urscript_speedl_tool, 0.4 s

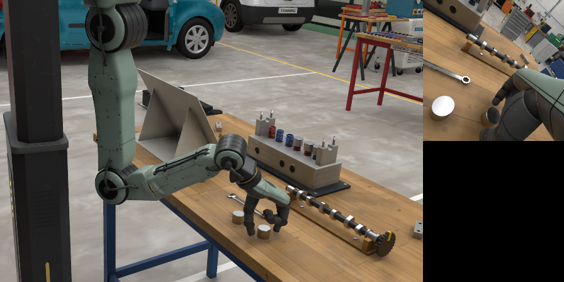R 184 664 1157, 0 100 0, 94 0 35, 34, tips 19 20 148, 20 93 150, 8 52 89, -13 48 79. Base. Camera 1549, 2 35 94, 100 -7 0

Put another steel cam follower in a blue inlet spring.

speedl(in_tool([-0.006, 0.003, 0.000, 0.00, 0.00, 0.00]), a=5)
rq_move(196)
set_thumb([0.002, 0.012, -0.002])
set_index([0.001, -0.011, 0.000])
set_middle([0.000, 0.000, 0.000])
set_ring([0.000, 0.000, 0.000])
set_base([0.000, 0.000, 0.000])
